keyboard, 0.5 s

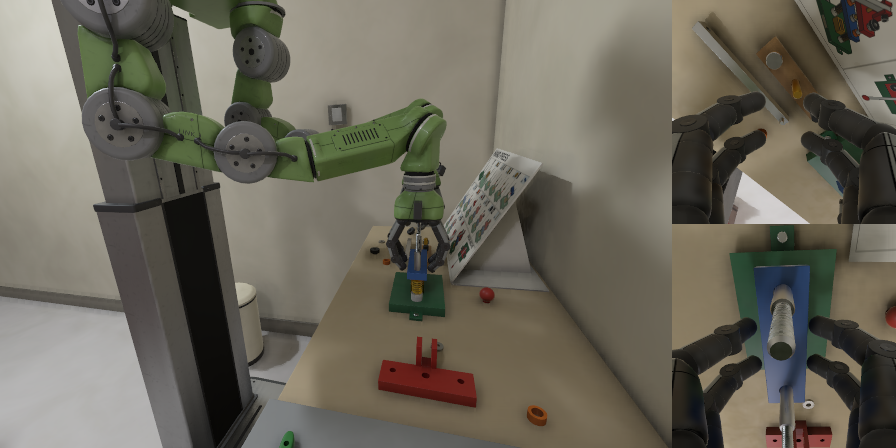R 152 265 595, 0 100 0, 96 0 -28, 41, tips 18 -29 146, 18 28 146, -18 28 146, -18 -28 146. L 205 238 785, 0 100 0, 56 0 -83, 30, tips 19 23 146, 18 -23 147, -18 -23 146, -18 23 146. Base. Camera 345, -2 28 96, 100 6 0

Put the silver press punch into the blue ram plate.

R> a1 r9 s2 z7 L> d2 f1 w3 i2 q1 l3 thumb 0 1 0
